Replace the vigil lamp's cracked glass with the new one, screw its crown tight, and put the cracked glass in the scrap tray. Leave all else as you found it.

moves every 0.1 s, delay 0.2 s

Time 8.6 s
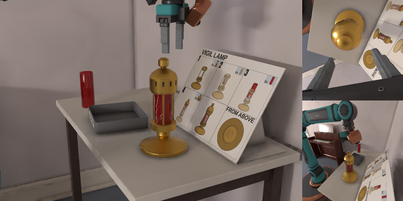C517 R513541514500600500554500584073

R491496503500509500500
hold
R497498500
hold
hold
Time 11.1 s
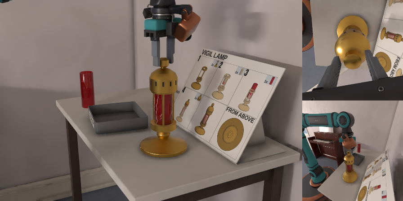C517 R507552514500600500569500572048

R499499500500500500460
R499499500500500500461
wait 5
R499499500500495500500
R499499500500490500500
R499499500500483500500
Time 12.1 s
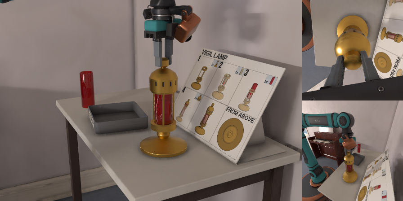C517 R507552514500600500569500572031

R499499500500478500500
R499499499500473500500
R499499500500467500500
R499499500500460500500
R499499500500454500500
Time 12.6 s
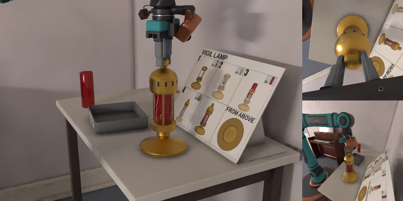C517 R507552514500600500552500586031

R499499500500447500500
R499499500500441500500
R499499500500438500500
R499499500500436500500
R499499500500436500500
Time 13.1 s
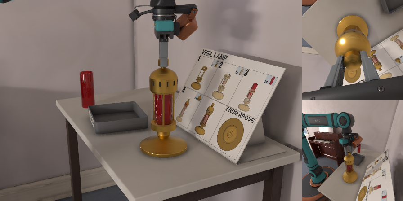C517 R507552514500600500486500599031

R499499500500436500500
R499499500500436500500
R499499500500436500500
R499499500501436500500
R499499500501436500500
